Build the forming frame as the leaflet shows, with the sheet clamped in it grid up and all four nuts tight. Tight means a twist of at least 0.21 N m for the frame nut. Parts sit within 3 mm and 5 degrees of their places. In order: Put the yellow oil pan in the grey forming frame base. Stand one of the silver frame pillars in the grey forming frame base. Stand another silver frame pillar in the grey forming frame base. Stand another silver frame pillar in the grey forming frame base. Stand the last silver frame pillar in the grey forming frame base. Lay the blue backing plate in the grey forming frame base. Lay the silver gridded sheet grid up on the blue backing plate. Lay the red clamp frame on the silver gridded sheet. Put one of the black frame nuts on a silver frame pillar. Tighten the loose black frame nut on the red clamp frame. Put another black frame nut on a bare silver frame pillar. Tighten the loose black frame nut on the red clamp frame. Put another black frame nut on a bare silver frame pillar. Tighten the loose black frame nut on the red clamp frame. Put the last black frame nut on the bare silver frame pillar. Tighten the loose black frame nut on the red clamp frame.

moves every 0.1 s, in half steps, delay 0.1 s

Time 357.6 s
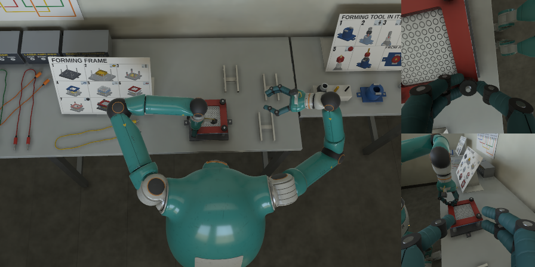C571 R583866412413546521521496598040t500471646i512528646m488528646e655904367 L513922403499600500477500403017t500519645i512486646m488485646e440860396

L504500502500544500500
L501498504500540500500i500510496m500520492e500498500
L500498506502526499500
hold
L498500507500502500500
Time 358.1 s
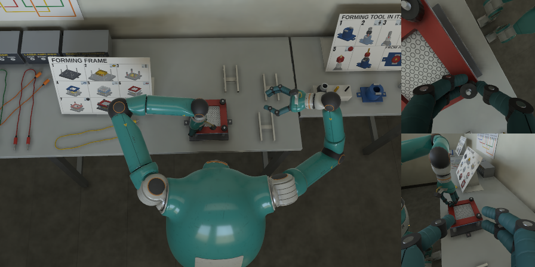C571 R584866411413546521521496598040t500471646i512528646m488528646e655904367 L514922402499600500445500416015t500519645i512492645m488483647e440861397

Li500506497m500521491
Lt500480492i500505498m500516494
Lt500493497i500502499m500506498
Lt500501500i500499500m500499500
Lt500502500i500498500m500498500
Lt500502500i500496500m500497500
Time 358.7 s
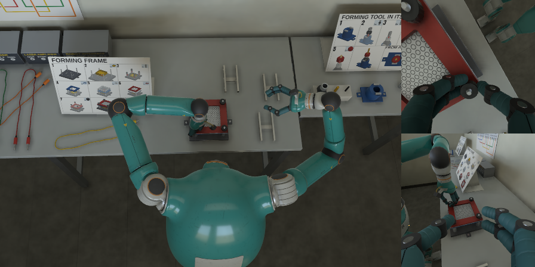C571 R584866412413546521521496598040t500471646i512528646m488528646e655904367 L514922402500600500445500416018t500522646i512491645m488482647e440861397

Lt500502500i500496500m500496500
L497500503t500511499i500481501m500488500
Lt500521499i500472501m500481500
Lt500522499i500472501m500480499
Lt500511500
